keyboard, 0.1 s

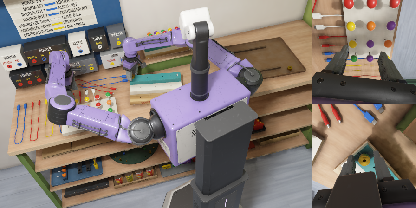R -230 1058 1218, -12 99 7, 52 0 85, 42. L -503 988 1036, 0 100 0, 2 0 -100, 66. Base. Camera 1159, -7 73 68, 100 9 0

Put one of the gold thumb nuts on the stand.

R> r7
